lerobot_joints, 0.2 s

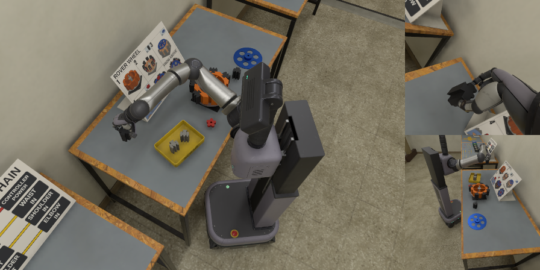R joints 119 47 73 98 -105 -79 72, 568 -169 1000, 1 1 -100, 94 -35 0, 24, tips 13 13 104, 13 63 105, 5 37 53, -8 36 47. Torso joints 686. Base. Camera 308 511 2104, -5 -49 -87, -100 10 1
{"j1.pos": 119.4, "j2.pos": 47.3, "j3.pos": 73.0, "j4.pos": 98.0, "j5.pos": -104.9, "j6.pos": -79.0, "j7.pos": 71.5, "grip.pos": 30, "thumb_x.pos": 12.7, "thumb_y.pos": 13.2, "thumb_z.pos": 104.3, "index_x.pos": 12.7, "index_y.pos": 62.8, "index_z.pos": 105.1, "middle_x.pos": 5.2, "middle_y.pos": 37.5, "middle_z.pos": 52.7, "ring_x.pos": -8.3, "ring_y.pos": 35.7, "ring_z.pos": 47.2, "t1.pos": 685.8, "forward.pos": 0.0, "left.pos": 0.0, "turn_left.pos": 0.0}

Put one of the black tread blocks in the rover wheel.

{"j1.pos": 121.4, "j2.pos": 47.3, "j3.pos": 73.1, "j4.pos": 99.9, "j5.pos": -103.8, "j6.pos": -82.8, "j7.pos": 74.8, "grip.pos": 11, "thumb_x.pos": 13.7, "thumb_y.pos": 30.0, "thumb_z.pos": 101.5, "index_x.pos": 14.6, "index_y.pos": 46.2, "index_z.pos": 101.4, "middle_x.pos": 5.2, "middle_y.pos": 37.5, "middle_z.pos": 52.7, "ring_x.pos": -8.2, "ring_y.pos": 35.0, "ring_z.pos": 48.0, "t1.pos": 685.9, "forward.pos": -0.1, "left.pos": 0.0, "turn_left.pos": 0.0}
